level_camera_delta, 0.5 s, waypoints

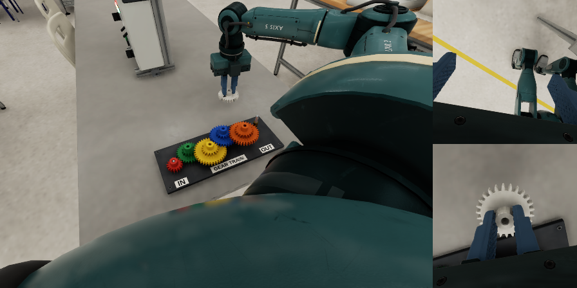R 41 389 537, -1 100 0, 96 0 29, 20. L -490 137 -97, 0 100 0, 67 0 74, 110. Base. Head -48 52. Camera 476, 0 78 62, 100 0 0

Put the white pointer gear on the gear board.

R518442472500493499495 L500500500 B500500500
